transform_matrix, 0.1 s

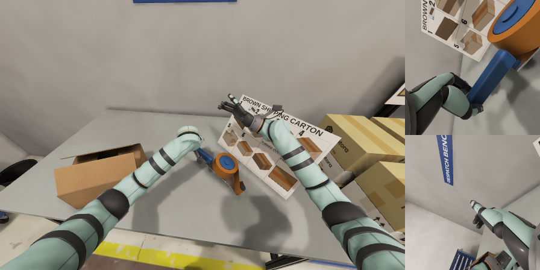R 573 -72 327, -25 89 37, 93 32 -15, 0, tips 54 81 67, 19 68 88, 4 71 93. L 605 43 95, 25 35 -90, -81 58 0, 16, tips 12 -24 104, 15 -52 105, 4 -53 106. Base. Head 0 33. Camera 157 0 566, 75 0 -66, 0 -100 0
right matrix: 0.256 0.934 -0.251 0.573 -0.309 0.325 0.894 -0.072 0.916 -0.151 0.372 0.327; gripper: 0.000; thumb: 0.054 0.081 0.067; index: 0.019 0.068 0.088; middle: 0.004 0.071 0.093
left matrix: -0.525 -0.813 0.252 0.605 -0.733 0.582 0.353 0.043 -0.434 0.000 -0.901 0.095; gripper: 0.016; thumb: 0.012 -0.024 0.104; index: 0.015 -0.052 0.105; middle: 0.004 -0.053 0.106
base: 0.000 0.000 0.000
head: 0.001 0.574

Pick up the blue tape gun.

right matrix: 0.256 0.934 -0.251 0.573 -0.309 0.325 0.894 -0.073 0.916 -0.151 0.371 0.328; thumb: 0.053 0.081 0.067; index: 0.020 0.068 0.088
left matrix: -0.521 -0.813 0.259 0.593 -0.728 0.582 0.361 0.024 -0.445 -0.001 -0.896 0.142; gripper: 0.001; thumb: 0.017 -0.055 0.090; index: 0.017 -0.031 0.096; middle: 0.004 -0.040 0.100
head: 0.002 0.574
